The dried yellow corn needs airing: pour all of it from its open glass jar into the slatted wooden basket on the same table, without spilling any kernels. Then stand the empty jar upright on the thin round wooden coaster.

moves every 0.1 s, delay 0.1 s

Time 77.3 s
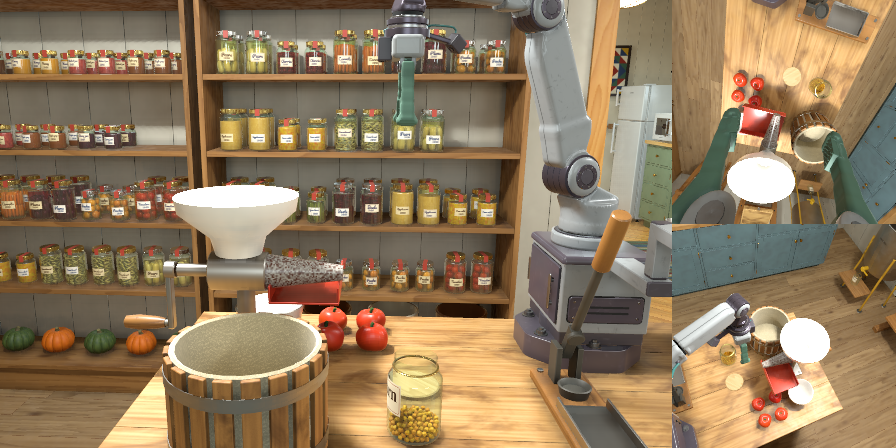C513 R528510474499600500494500400100

hold
R500501499
R500503497500498501500
R500508494499496502500
R501513491499494504500
R502519487498492505500
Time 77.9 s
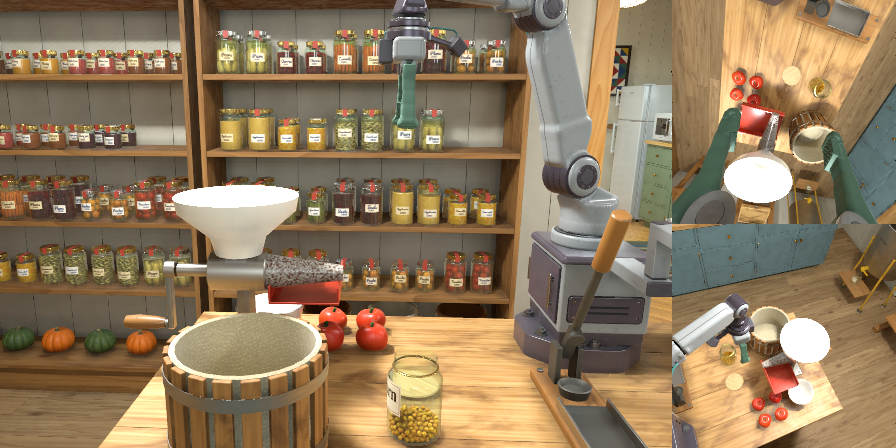C513 R528513473497600499498499400100

R502524485497491507500
R502528483497489508500
R503531480497488509500
R503532479497488510500
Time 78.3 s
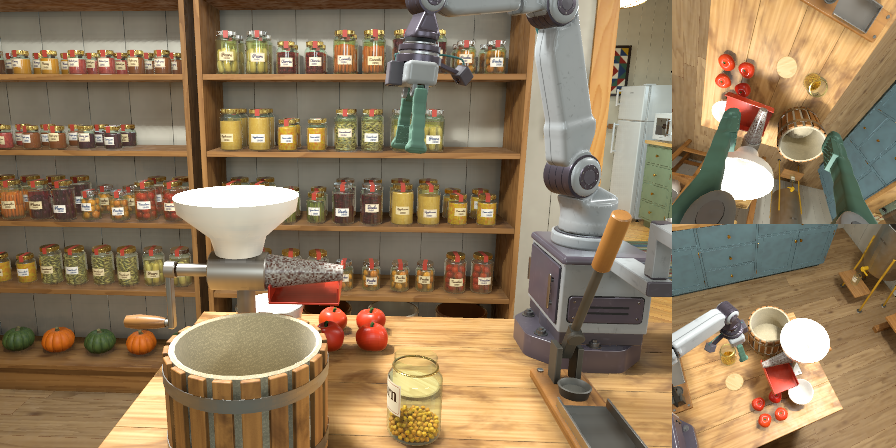C513 R529524466487599495513496401100

R504533479496488510500
R503532480496489510500
R503532481496490510500
R503533483496490510500
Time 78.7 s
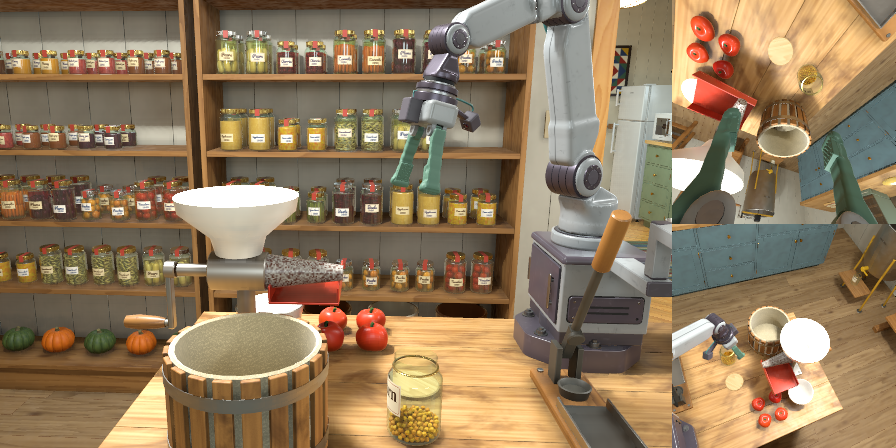C513 R530536458476596488528495404100

R504534483496490510500
R504534483496490510500
R505534482496490510500
R506535482496490510500
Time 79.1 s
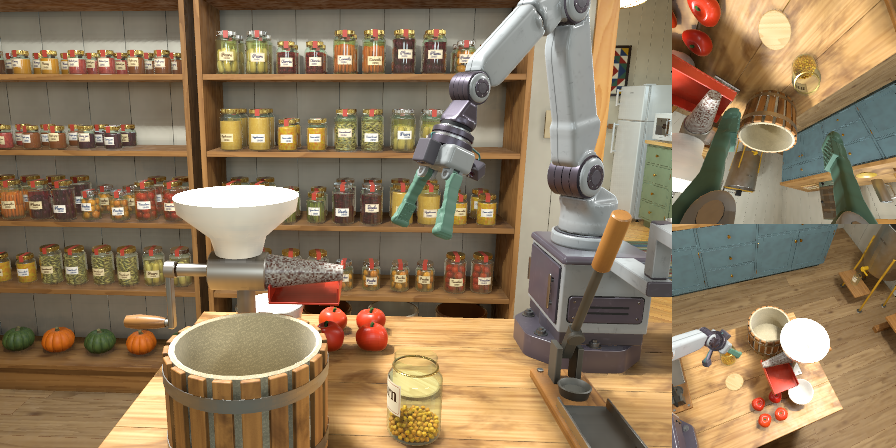C513 R532551451465591478543495410100

R506535483496491510500
R505535484496492510500
R504533485495493510500
R503533487494494510500
